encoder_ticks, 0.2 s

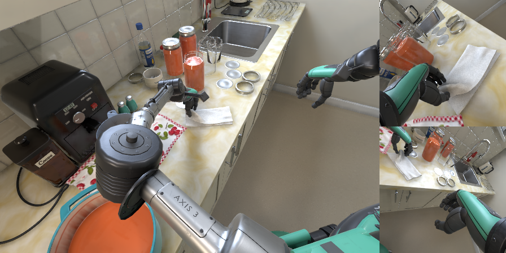R joints 105 57 -88 129 -112 79 -114, 439 -120 165, -1 0 -100, 99 14 -1, 36, tips 15 21 124, 21 72 125, 4 72 125, -13 73 122, -27 75 109. L joints 106 42 -121 72 117 -35 -19, 639 215 33, 0 1 -100, -80 60 0, 27, tips 15 -26 124, 21 -68 125, 4 -68 126, -12 -68 121, -28 -69 109. Torso joints 286. Camera 99 322 576, 64 -11 -76, -25 -97 -7
3239,2701,1046,3517,772,2946,752,36,15,21,124,21,72,125,4,72,125,-13,73,122,-27,75,109,3251,2521,677,2864,3380,1648,1834,27,15,-26,124,21,-68,125,4,-68,126,-12,-68,121,-28,-69,109,286

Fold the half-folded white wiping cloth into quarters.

3239,2701,1046,3517,772,2946,752,36,15,21,124,21,73,125,4,73,125,-12,73,121,-28,74,109,3252,2525,676,2867,3379,1648,1835,19,15,-30,124,21,-63,125,4,-62,126,-12,-63,121,-28,-64,109,286
